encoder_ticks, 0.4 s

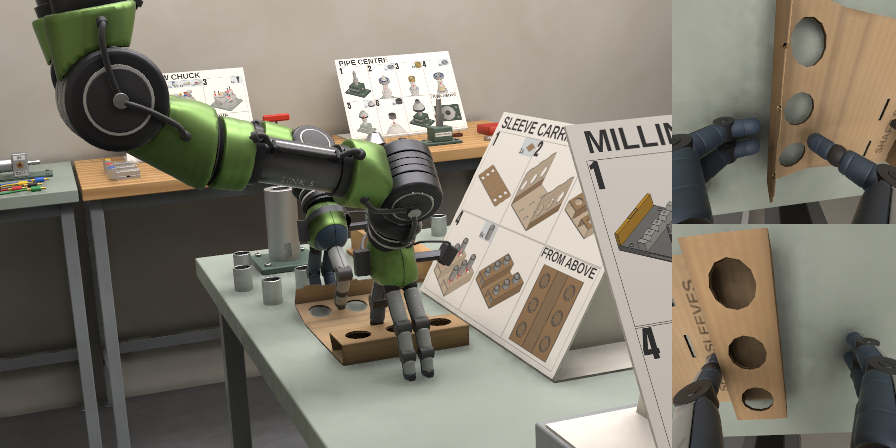R joints 2 -1 76 42 -76 83, 438 -159 864, 1 1 -100, -10 -100 -1, 126, tips 0 -75 146, 12 74 146, -12 74 146. L joints -7 6 64 52 -77 75, 450 66 859, -2 -17 -99, -11 -98 17, 45, tips 0 31 129, 12 -31 131, -12 -30 131. Torso joints 845. Base. Camera -78 -1244 1284, 37 90 -21, 92 -39 -6
2067,2032,2917,2525,1188,2988,126,0,-75,146,12,74,146,-12,74,146,1968,2119,2773,2637,1174,2901,45,0,31,129,12,-31,131,-12,-30,131,845,0,0,2048

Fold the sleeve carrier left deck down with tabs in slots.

2038,2040,2888,2482,1225,3017,118,0,-70,148,12,74,146,-12,73,147,1959,2125,2755,2662,1182,2892,45,0,31,129,12,-30,131,-12,-31,130,844,0,0,2048
